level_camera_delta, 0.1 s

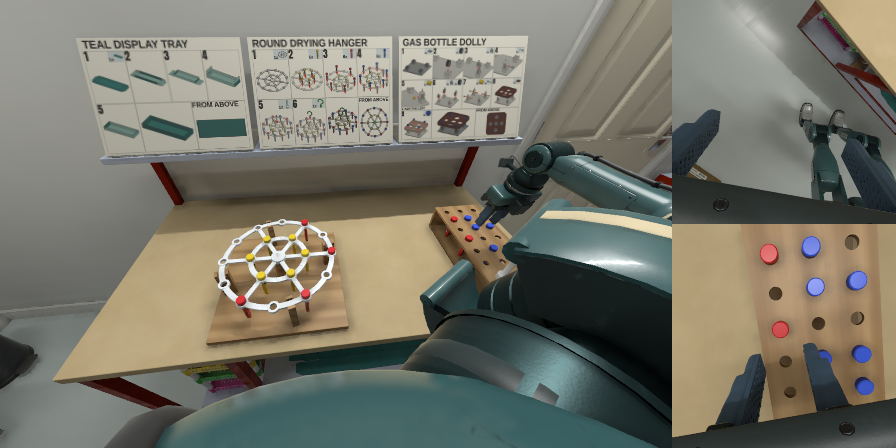R 421 407 472, -4 98 20, 98 0 19, 35. L -545 250 -27, 0 100 0, 79 0 61, 110. Base. Head -37 42. Camera 1412, 0 67 75, 100 0 0

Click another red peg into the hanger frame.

R497538509501506500500 L500500500 B500500500 E500500
